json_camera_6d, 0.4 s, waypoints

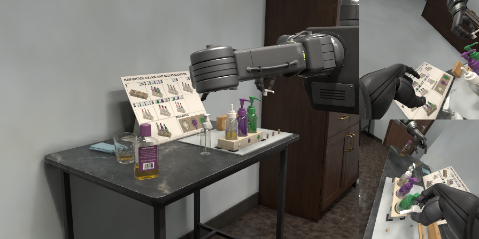R 341 -122 1479, 1 98 20, -97 6 -23, 14, tips 13 25 104, 20 51 106, 5 52 105, -8 34 48, -18 34 43. L 84 -88 1288, -7 62 78, 9 78 -62, 25, tips 6 -21 104, 17 -79 105, 5 -37 53, -9 -36 47, -18 -35 42. Base. Camera 397, -1 -98 -20
{"right": {"position": [0.341, -0.122, 1.479], "rotation": [0.233, 0.195, -0.953, -0.972, 0.056, -0.226], "gripper": 0.014, "thumb": [0.013, 0.025, 0.104], "index": [0.020, 0.051, 0.106], "middle": [0.005, 0.052, 0.105], "ring": [-0.008, 0.034, 0.048], "little": [-0.018, 0.034, 0.043]}, "left": {"position": [0.084, -0.088, 1.288], "rotation": [0.994, -0.024, 0.109, 0.087, 0.782, -0.618], "gripper": 0.025, "thumb": [0.006, -0.021, 0.104], "index": [0.017, -0.079, 0.105], "middle": [0.005, -0.037, 0.053], "ring": [-0.009, -0.036, 0.047], "little": [-0.018, -0.035, 0.042]}, "base": [0.000, 0.000, 0.000]}

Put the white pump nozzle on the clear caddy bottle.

{"right": {"position": [0.221, -0.112, 1.383], "rotation": [0.232, 0.157, -0.960, -0.972, 0.076, -0.223], "gripper": 0.000, "thumb": [0.015, 0.040, 0.100], "index": [0.018, 0.041, 0.103], "middle": [0.005, 0.045, 0.103], "ring": [-0.008, 0.034, 0.047], "little": [-0.018, 0.034, 0.043]}, "left": {"position": [0.083, -0.087, 1.288], "rotation": [0.994, -0.026, 0.109, 0.088, 0.782, -0.617], "gripper": 0.025, "thumb": [0.006, -0.021, 0.104], "index": [0.017, -0.078, 0.105], "middle": [0.005, -0.037, 0.053], "ring": [-0.009, -0.035, 0.047], "little": [-0.018, -0.035, 0.042]}, "base": [0.000, 0.000, 0.000]}
